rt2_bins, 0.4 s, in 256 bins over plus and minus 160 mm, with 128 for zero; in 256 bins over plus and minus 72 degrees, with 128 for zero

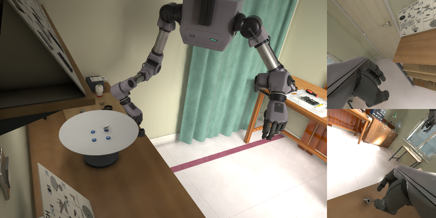R 344 -250 47, 0 0 -100, 1 100 0, 9, tips 15 29 124, 22 63 126, 5 43 74, -11 40 66, -27 37 59. L 461 419 307, 0 0 -100, -98 -20 0, 23, tips 15 -28 124, 22 -66 125, 5 -65 125, -11 -40 66, -27 -38 60. Base. Camera 1393 340 857, -80 -32 -50, -42 90 9

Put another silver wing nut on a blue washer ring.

0 131 124 108 128 128 128 231 128 128 128 128 128 128 128 128 128 128 128 128 128 128 128 128 128 128 128 128 128 194 128 128 128 128 128 128 128 128 128 128 128 128 128 128 128 128 128 128
